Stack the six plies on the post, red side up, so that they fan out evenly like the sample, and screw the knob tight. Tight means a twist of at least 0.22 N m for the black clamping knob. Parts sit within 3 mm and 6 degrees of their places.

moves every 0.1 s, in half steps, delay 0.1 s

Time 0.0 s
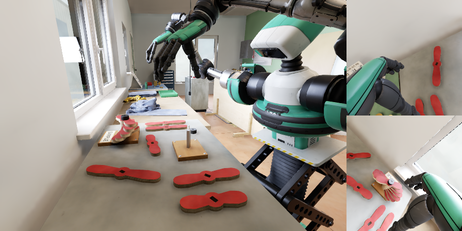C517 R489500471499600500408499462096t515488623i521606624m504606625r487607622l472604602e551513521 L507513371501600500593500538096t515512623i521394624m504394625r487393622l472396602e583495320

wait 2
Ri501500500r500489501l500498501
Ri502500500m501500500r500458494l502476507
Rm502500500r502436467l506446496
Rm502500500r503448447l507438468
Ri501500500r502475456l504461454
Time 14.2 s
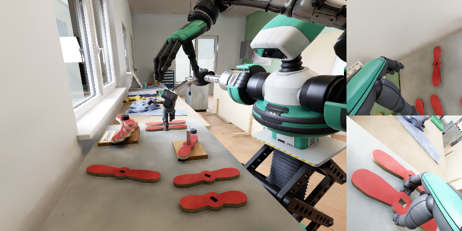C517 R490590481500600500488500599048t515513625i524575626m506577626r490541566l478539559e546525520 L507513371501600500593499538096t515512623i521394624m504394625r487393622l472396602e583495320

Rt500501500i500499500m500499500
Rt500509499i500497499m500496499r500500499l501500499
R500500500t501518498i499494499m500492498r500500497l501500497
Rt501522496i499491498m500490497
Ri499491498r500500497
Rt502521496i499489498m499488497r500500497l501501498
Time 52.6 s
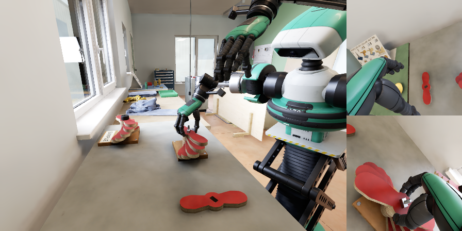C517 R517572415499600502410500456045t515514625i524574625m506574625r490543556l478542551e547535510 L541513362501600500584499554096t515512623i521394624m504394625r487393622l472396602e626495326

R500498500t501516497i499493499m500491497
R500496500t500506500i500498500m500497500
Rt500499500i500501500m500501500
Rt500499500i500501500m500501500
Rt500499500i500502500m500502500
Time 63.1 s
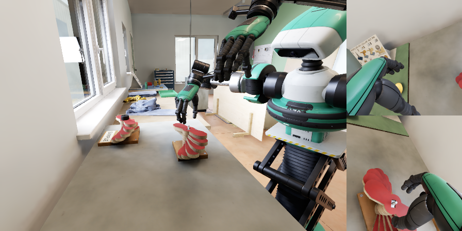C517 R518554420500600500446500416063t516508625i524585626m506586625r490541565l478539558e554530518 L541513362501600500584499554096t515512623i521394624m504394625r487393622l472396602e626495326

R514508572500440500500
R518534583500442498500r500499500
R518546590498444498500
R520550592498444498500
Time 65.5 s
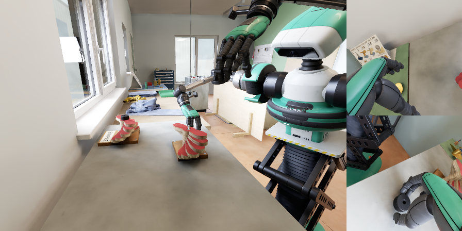C517 R528590467500600500554500416042t515517625i523575626m506574625r490540566l478539559e576526534 L541513362501600500584499554096t515512623i521394624m504394625r487393622l472396602e626495326

Rt500505500i500494500m500495500
Rt500505500i500494500m500495500
Rt500502500i500494500m500499500
Rt500500499i500494500
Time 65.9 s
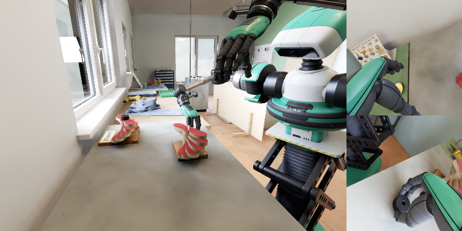C517 R528590467500600500554500416033t515520625i524568626m506569626r490540566l478539559e576525534 L541513362501600500584499554096t515512623i521394624m504394625r487393622l472396602e626495326

Rt500508499i500497499m500496499
Rt501516497i499495498m500493498r500500497l501500498
Rt501514498i499497498m500495498
Rt501513497i499495498m500494498r500500497l501501497
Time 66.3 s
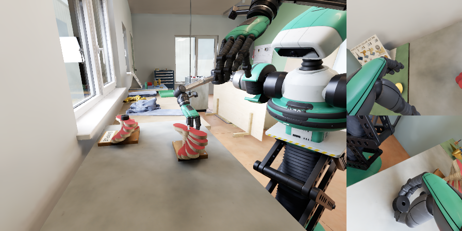C517 R528590467500600500554500416031t515521625i524567626m506569626r490540565l479539558e576525534 L541513362501600500584499554096t515512623i521394624m504394625r487393622l472396602e626495326

R500494500500498500500t501514497i499494498r500500497
R500474500500494500500r500500497l501500498
R499448496500486500500m500493497r500500497l500500498
R499424485500468500500t501514497i499493498r500500497l500500498
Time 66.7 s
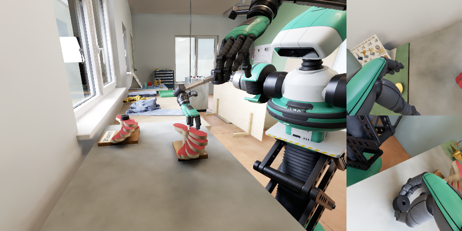C517 R528586467500600500556500417031t515522624i524567625m506569625r490540561l479540555e576526534 L541513362501600500584499554096t515512623i521394624m504394625r487393622l472396602e626495326

R497412473500450500500t501515497m500492498l500500498
R494418452500442500500t502517496i499492498m500492497r500501497l500501498
R490432431500440498500t502518496m500491497l500501498
R489448414500442498500
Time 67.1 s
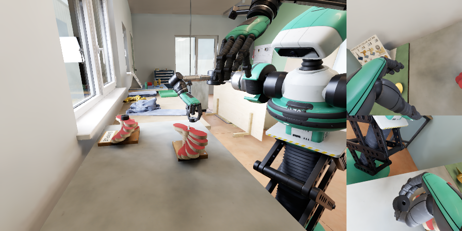C517 R527569459499600499582500443031t515522624i524567625m506568625r490540558l479540553e561529525 L542513363501600500584500554096t515512623i521394624m504394625r487393622l472396602e626495326

R489462404500444500500t501518496r499501499l500501499
R488468400502446500500l500501499e412512392
R488470400502448500500e425496387
R489470402500450500500r500502499e441464388
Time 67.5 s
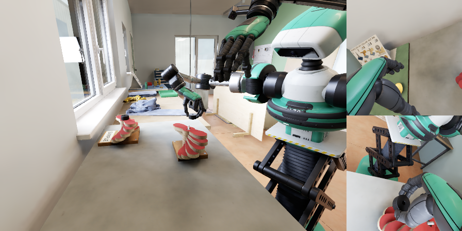C517 R524561439500600500598500481031t515522624i524567625m506568625r490541557l478542551e542532502 L541513363501600500584499554096t515512623i521394624m504394625r487393622l472396602e626495326

R491472404498450500500e459426392
R489472404500450502500e474404387
R488474408500452502500e490402381
R491496433500458502500e500434410
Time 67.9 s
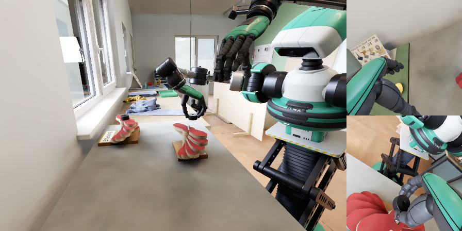C517 R522555418500600500598499519031t515522624i524567625m506568625r490543556l478542551e536514477 L542513363501600500584499554096t515512623i521394624m504394625r487393622l472396602e626495326

R495518464498466502500e501470445
R498524489498480500500e499496475
R498508498500492502500
R502500500500498502500
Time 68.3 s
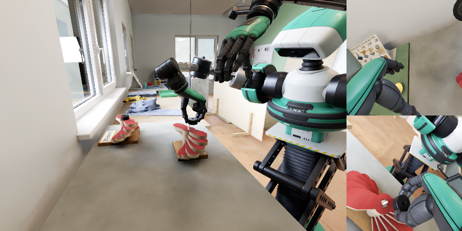C517 R521557410501600500592499539031t515522624i524567625m506568625r490543556l478542551e536510469 L541513362501600500584499554096t515512623i521394624m504394625r487393622l472396602e626495326

hold
R500500500
R494504511
R489508522
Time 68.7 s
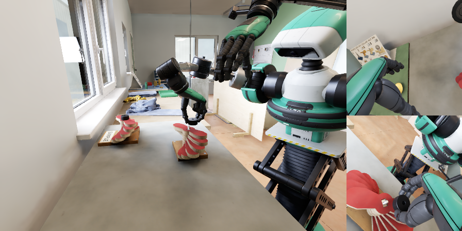C517 R520557411500600500592500540031t515522624i524567625m506568625r490543556l478542551e536511470 L542513362501600500584499554096t515512623i521394624m504394625r487393622l472396602e626495326

R487510526e498500518
R487508524e499498514
R491508514e500498508
R497510505
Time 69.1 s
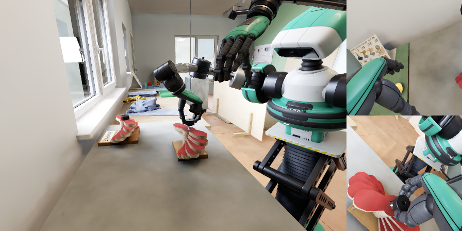C517 R517560416500600500592500539031t515522624i524567625m506568625r490543556l478542551e536511473 L541513363501600500584499554096t515512623i521394624m504394625r487393622l472396602e626495326

R500510500
R502510500
R502506500
hold
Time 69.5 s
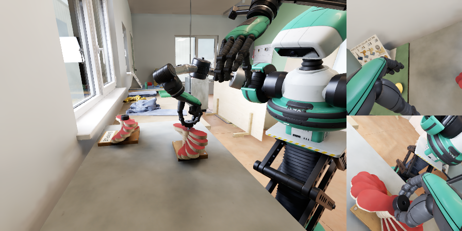C517 R517562416500600500592500539031t515522624i524567625m506568625r490543556l478542551e536511473 L541513362501600500584499554096t515512623i521394624m504394625r487393622l472396602e626495326

R500500500
hold
hold
R502502500
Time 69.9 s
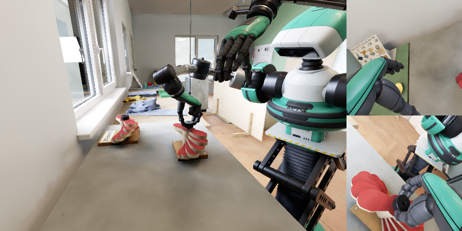C517 R517562416500600500592500539031t515522624i524567625m506568625r490543556l478542551e536512473 L541513362501600500584499554096t515512623i521394624m504394625r487393622l472396602e626494326

R502508500
R500508500
R500506500500506500500
R502504498500542500500
